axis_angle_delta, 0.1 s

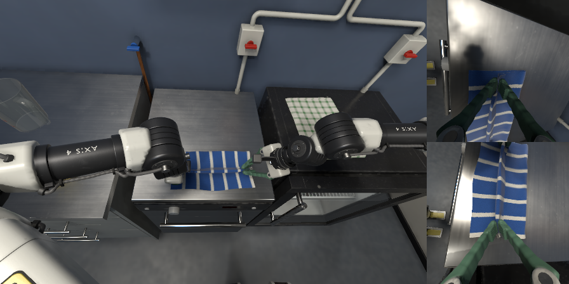R 553 78 868, 20 42 -88, 91 25 32, 2. L 549 322 865, 34 1 -94, 94 0 34, 2. Camera 258 252 1498, 54 -7 -84, -2 -100 7

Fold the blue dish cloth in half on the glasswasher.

right position: -0.2 0.0 -0.2; rotation: 0.05 -0.63 0.78 0.4; gripper: 0.0
left position: -0.2 0.0 -0.2; rotation: -0.05 -1.00 0.01 0.3; gripper: 0.0
